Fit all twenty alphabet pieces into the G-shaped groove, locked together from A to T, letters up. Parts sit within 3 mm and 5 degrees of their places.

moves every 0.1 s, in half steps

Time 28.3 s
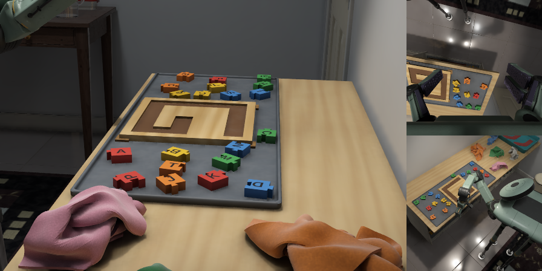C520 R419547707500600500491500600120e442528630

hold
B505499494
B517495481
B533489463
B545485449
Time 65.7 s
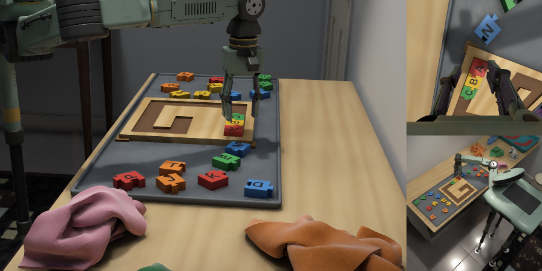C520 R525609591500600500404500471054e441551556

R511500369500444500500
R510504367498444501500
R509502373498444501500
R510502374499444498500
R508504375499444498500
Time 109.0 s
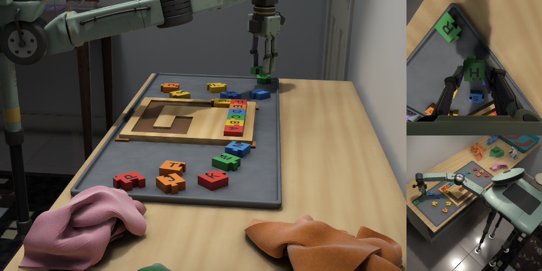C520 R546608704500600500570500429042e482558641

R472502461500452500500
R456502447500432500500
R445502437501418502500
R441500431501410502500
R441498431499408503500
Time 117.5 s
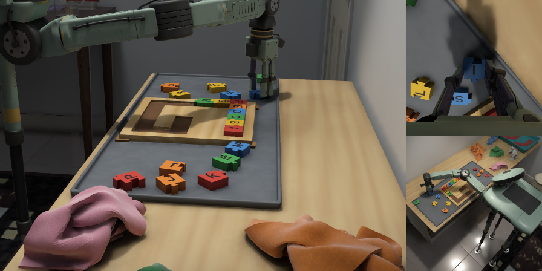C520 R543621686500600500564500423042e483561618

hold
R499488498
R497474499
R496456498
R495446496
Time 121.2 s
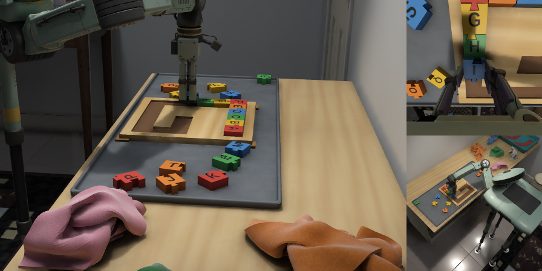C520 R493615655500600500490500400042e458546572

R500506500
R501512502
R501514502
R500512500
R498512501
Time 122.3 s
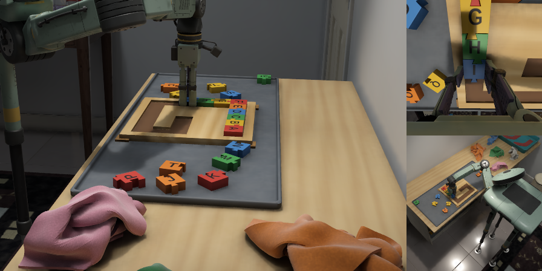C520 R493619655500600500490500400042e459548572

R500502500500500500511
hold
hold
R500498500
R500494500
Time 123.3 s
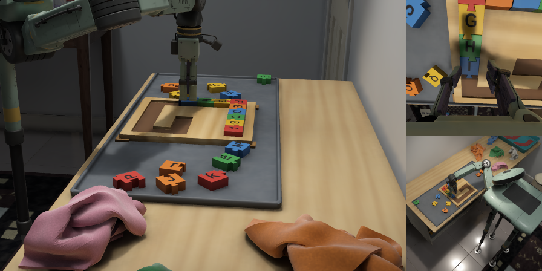C520 R493613651500600500498500400054e455546569

R497474396500450500500
R497480373500438500500
R498490366500436500500
R497498364500434500500e410550433
R491504367498434501500
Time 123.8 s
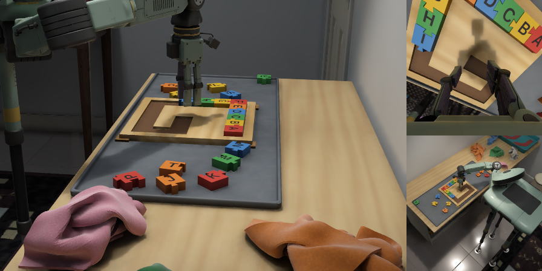C520 R492609620501600501548500412053e433555550

R490504365498432501500
R490502368498434501500
R493500366498434501500e418516473
R494498368498434501500e424494483
R495498369497434499500
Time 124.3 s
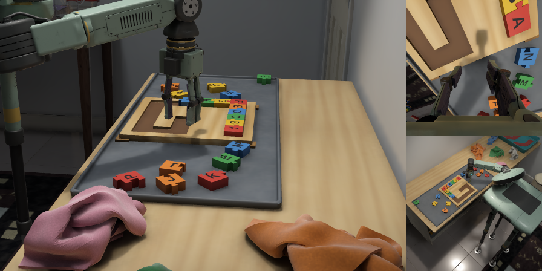C520 R489609584500600501589501455054e411562541

R495500369497434499500
R496504367498434501500e452496494
R498506363498434501500e461488498
R498508363497434499500e473502498
R499516367499436498500e484520496
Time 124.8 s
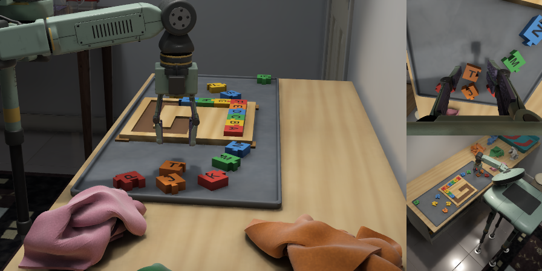C520 R488610549500600501599500513053e400563540

R498522377499440498500
R498522405497452499500
R500520434497466499500
R501516464497480499500
R502512487
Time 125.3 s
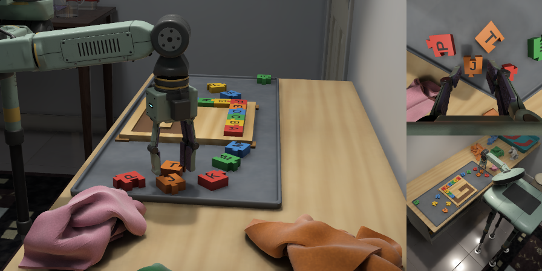C520 R487615527500600501587499549054e399567539

hold
R501502502
hold
hold
R498508501
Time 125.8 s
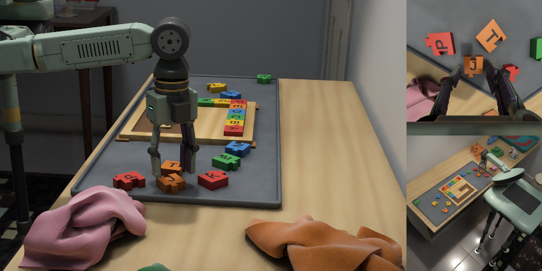C520 R487616527500600500587500549054e399568539

R496516500500498500500
R497522499
R499520498
R499514498
R498510501500500500479
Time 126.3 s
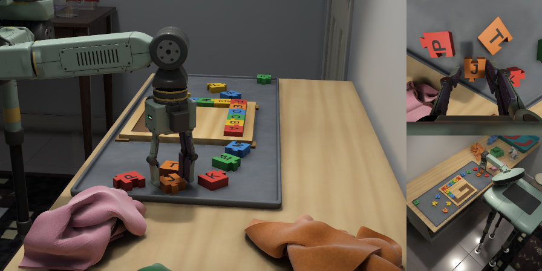C520 R487620526500600500587500550054e398570539

R498506501
R500506500
hold
hold
R500502500
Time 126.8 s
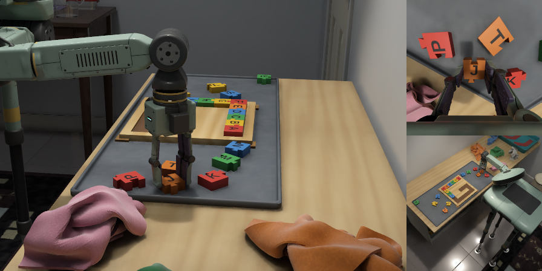C520 R486621527500600500587500550043e398570539

hold
hold
R500500500
R500488500
R498472501
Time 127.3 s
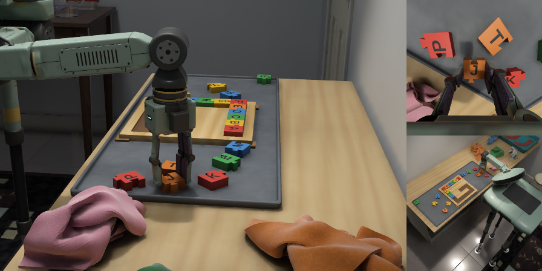C520 R486619527500600500587500550042e397570539

R500454504
R500446507
R501450513
R499464517
R500480512
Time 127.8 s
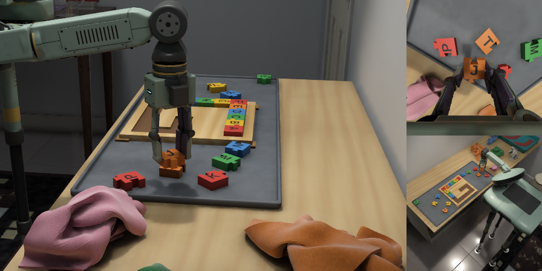C520 R486608530500600500587500550042e398564539

hold
R501500502
hold
hold
R499500505500504500500
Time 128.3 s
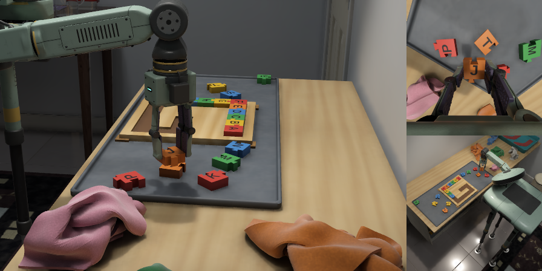C520 R486608530500600500587500550042e398563539

R499500517500510500500
R501500544500522500500
R500502573500536500500
R498500600501550502500
R497500621503560501500
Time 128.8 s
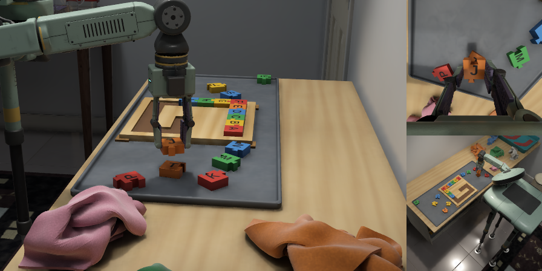C520 R486608547500600500598500521042e397562540

R497498633502564499500
R497498638502566499500
R495498634503566501500
R492500636503568501500
R492502636503568501500
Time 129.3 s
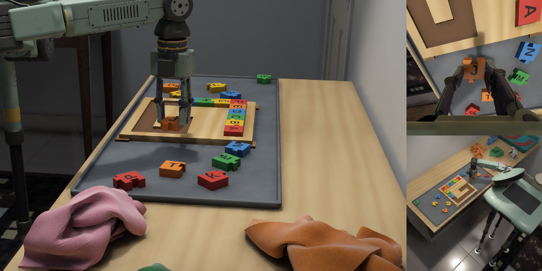C520 R485608582501600499593499463042e404555541

R495500630503566501500
R497500633503568501500
R495498634502566499500e578476527
R494500635502568499500e588486533
R493500633502566499500e596496538
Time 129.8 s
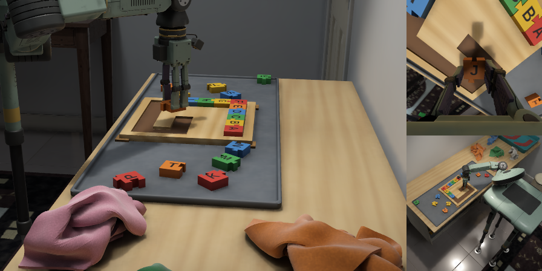C520 R484608617500600499555499416042e422546548

R492502629503566501500e600500544
R492504629503566501500e607512552
R492510629503566501500e605502565
R493514619500560500500e601512570
R496514596500548500500e581512563
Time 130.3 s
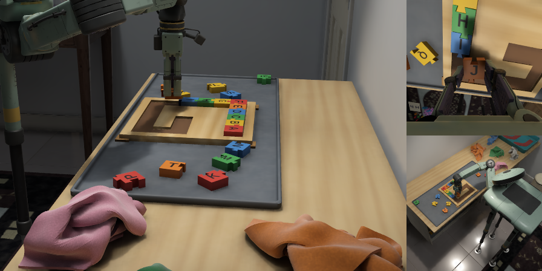C520 R482610650500600499502499400042e449547563

R500514568502534499500e551506546
R501512537502520499500
R500508516502508499500
hold
hold
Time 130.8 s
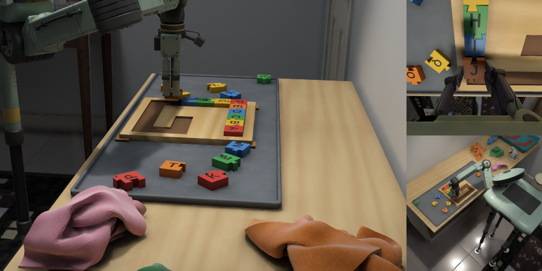C520 R482613657500600500490500400042e457548570

hold
R502502499
R502506499
R502510499
R499510498
R500508500
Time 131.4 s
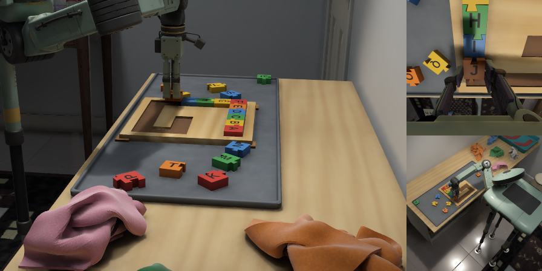C520 R482614656500600500490500400042e457548569

hold
R500500500
hold
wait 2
R500506500
R500512500
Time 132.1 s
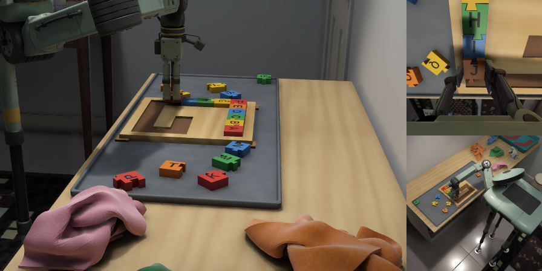C520 R482616656500600500490500400042e457549569

R500514500
R500512500
R500512500
R500512500
hold
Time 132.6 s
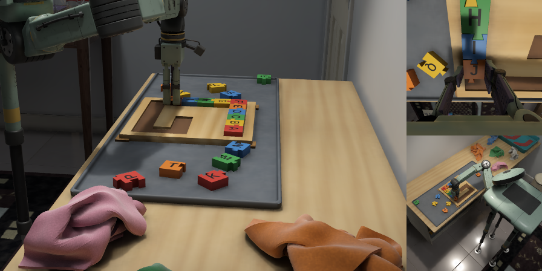C520 R482619656500600500490500400042e457550569

hold
hold
R500502500500500500515
R500502500500500500511
hold
hold
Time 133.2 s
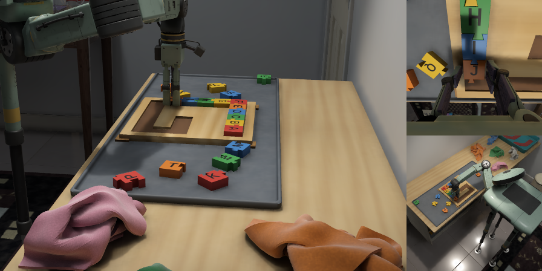C520 R482619656500600500490500400054e457550569

hold
hold
R500496500
R500490500
R502484496500502500500
R503476489
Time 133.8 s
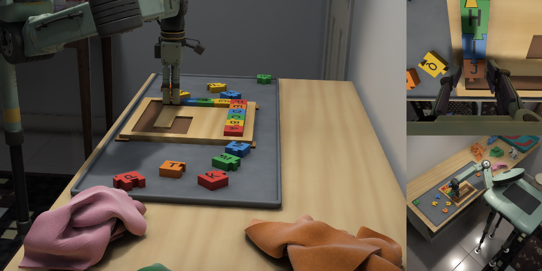C520 R482617656500600500490500401054e457549569

R509470469500506500509
R513468441500510500500
R520472410500516500500
R526480386500520500500
R530490376500522500500
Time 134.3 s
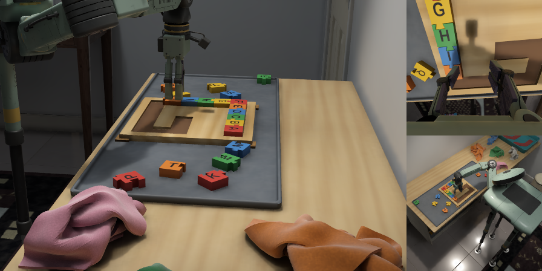C520 R486610639500600500479500402063e443548558

R533498370498524501500e422520445
R528502370498524501500
R528504370498524501500
R527502368498524501500
R526500374499522498500
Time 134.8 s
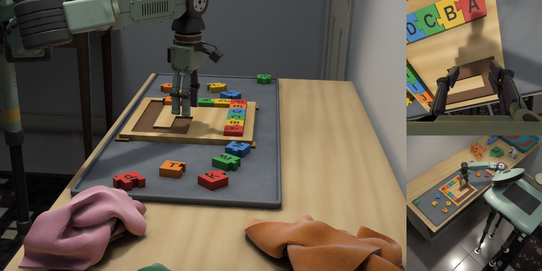C520 R494610604500600500459500409063e424553547

R525498372499522498500
R524498370497524499500
R525500372498524501500
R529500372498524501500
R531504374497522499500
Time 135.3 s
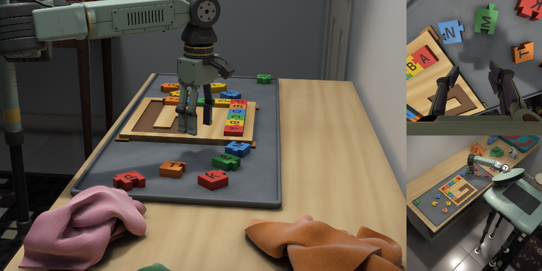C520 R500610570499600501440500420063e414555543

R533506370497522499500
R531512371499524498500
R527518376499522498500
R523522392497520499500
R519520420497514499500
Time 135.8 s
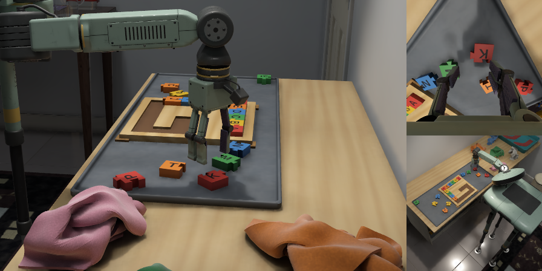C520 R507613538499600501426500433063e417558543

R514516454497508499500
R508514479
R505510497
hold
hold
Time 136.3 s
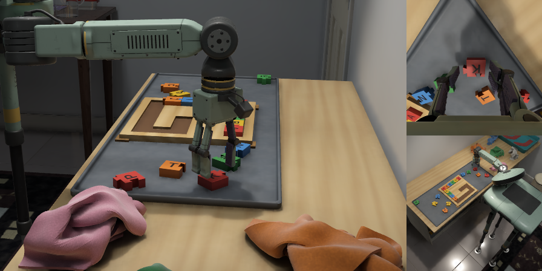C520 R509616532500600500423500436063e419560543

hold
hold
R498508501
R498516501
R498520501
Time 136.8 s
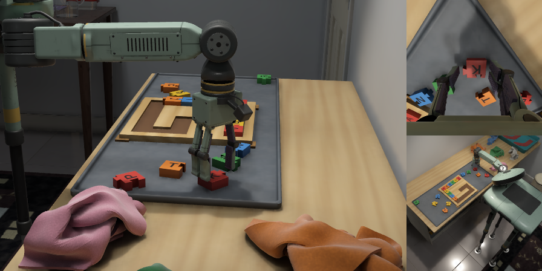C520 R509618532500600500423500436063e419561543

R500518500
R498514501
R498508501500500500479
R500506500
R500504500
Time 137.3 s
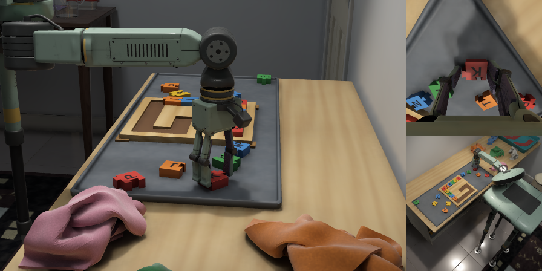C520 R509621532500600500423500436053e419562543

hold
hold
hold
hold
hold
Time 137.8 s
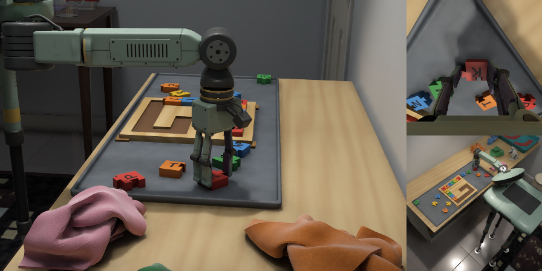C520 R508621532500600500423500436051e419562543

R500498500
R500488500
R500474500
R499456503e499486503
R498446508
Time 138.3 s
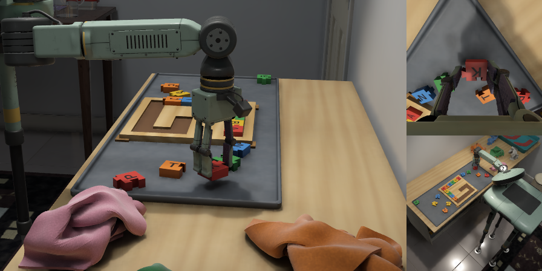C520 R508614532500600500423500436051e419560543

R497452514
R493464516
R497480511
hold
hold
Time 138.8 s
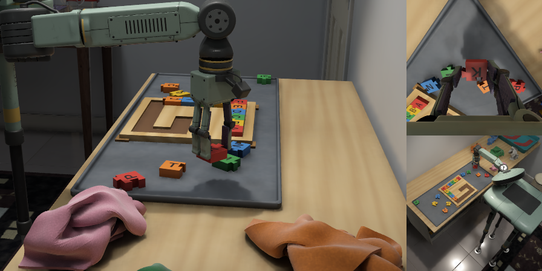C520 R508608535500600500423500436051e418557544

hold
R496500505500496500500
R494502513500488500500
R490500534500468500500
R486500558500446500500
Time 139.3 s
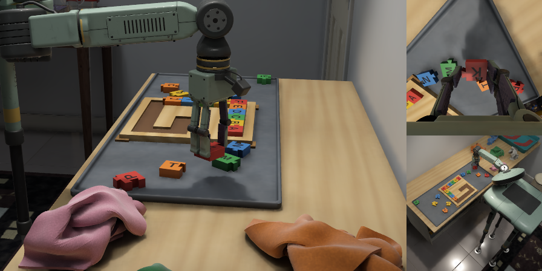C520 R506608540500600500435500424051e417557543

R476498580500428500500
R469498594500414500500
R465498601501404502500
R466498605501400502500
R466500605504402502500
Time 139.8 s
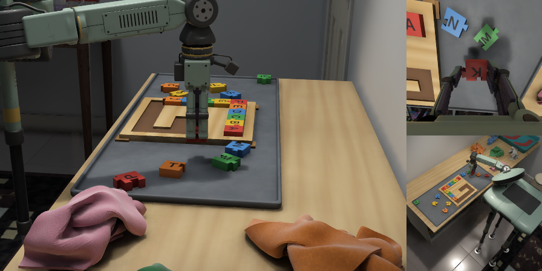C520 R498608565501600499510499401051e411557542

R468500604504406502500
R468500609501402502500
R470500608500404500500e524520502
R470498608501404502500
R470500608501402502500
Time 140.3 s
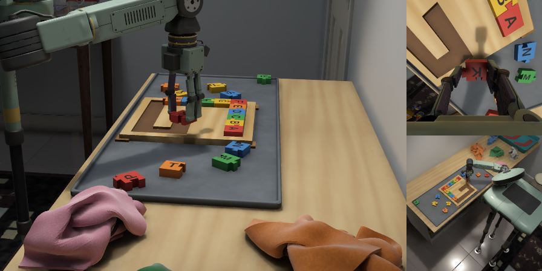C520 R490608593501600499583499444051e415561542

R470500605501404502500e545504512
R469502603501404502500e540480515
R469500603503402501500e549480522
R468500601503404501500
R468500604501402502500
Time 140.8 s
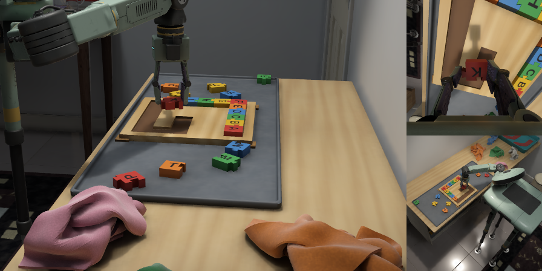C520 R482608620500600500596500528051e428559546

R469500603501402502500
R468502604501402502500
R467508602501404502500
R470512600502408499500
R473514594503414501500
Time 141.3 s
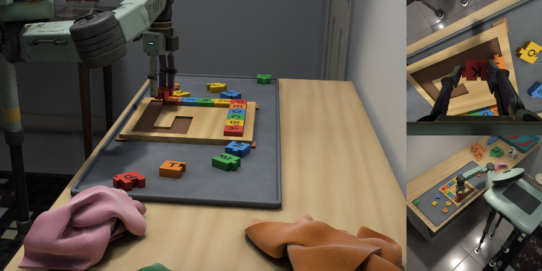C520 R474610646500600500541500591051e450562558

R478516575501432502500
R485516556500450500500
R493512530502474499500
R496508512
hold
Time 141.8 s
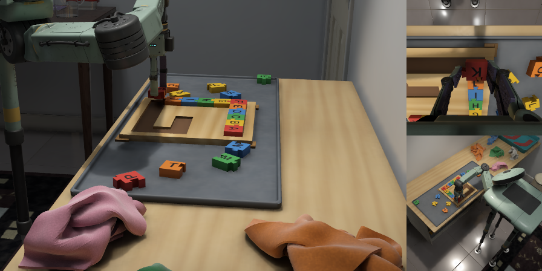C520 R471613656500600500511500599051e460565568

R500502500500500500500
hold
hold
R502502499
R502504499
R501508497
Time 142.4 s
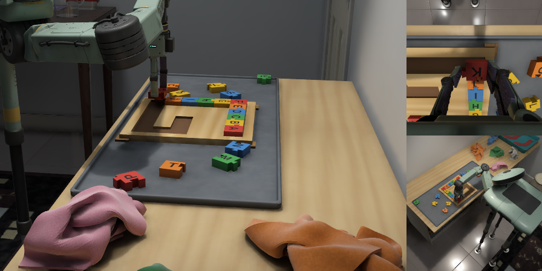C520 R471613656500600500511500599051e460565568

R501510497
R500508500
hold
hold
hold
R502506499
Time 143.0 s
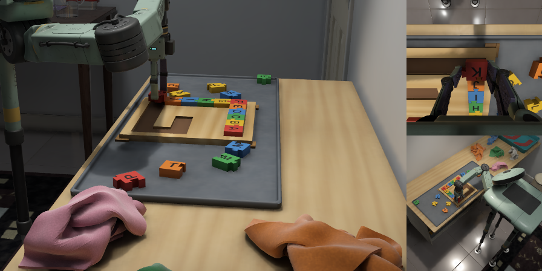C520 R471615656500600500511500599051e460566567

R502512499
R502514499
R501512502
R501512502
R498512501500498500500
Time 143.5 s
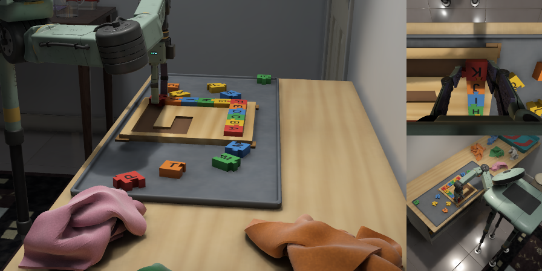C520 R471618656500600500511500599051e460568567

hold
R500502500
hold
hold
R500502500500500500514
R500502500500500500512
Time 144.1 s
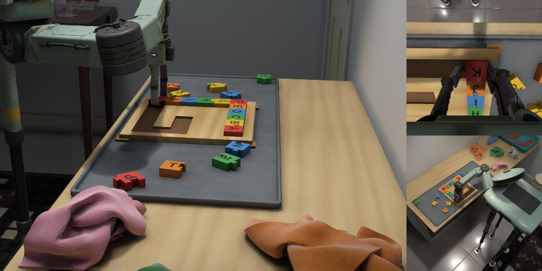C520 R471619656500600500510500599053e460568567

hold
hold
R502496499
R502490499
R504482502
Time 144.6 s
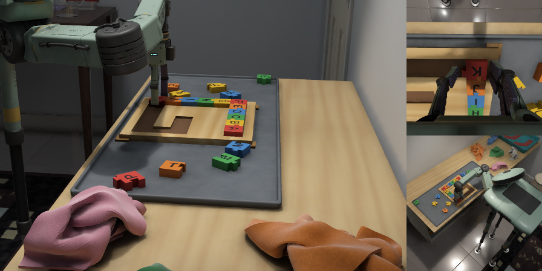C520 R471618656500600500510500599063e460568567

R507476507500498500500
R520470525500494500491
R541470548500488500500
R564472574500482500500
R580480592500476500500
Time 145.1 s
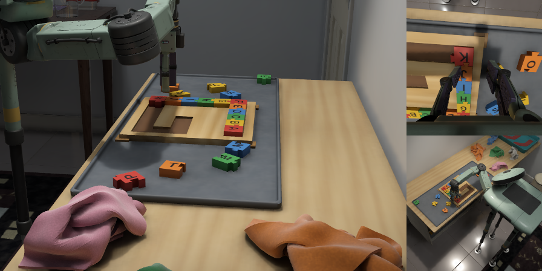C520 R480611665500600500502500600054e467564577

R591490604500472500500
R595502606502470499500
R597512605501472497500
R593522602501474497500
R580526589501476497500
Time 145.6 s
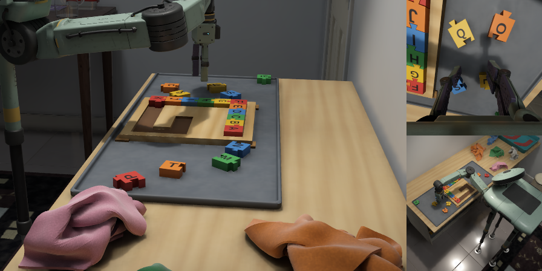C520 R504612692498600499478500597054e481564606

R561524566502482496500
R537518538502488496500
R518514517
R506510506
hold
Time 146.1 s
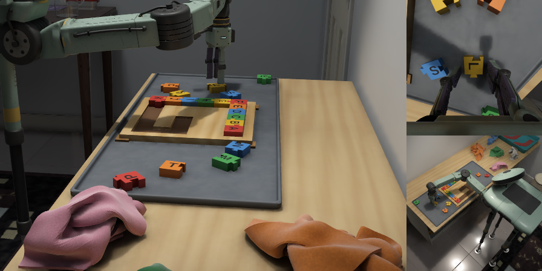C520 R513616702499600500468500595054e484566617

hold
hold
R501508497
R501514497
R501518497
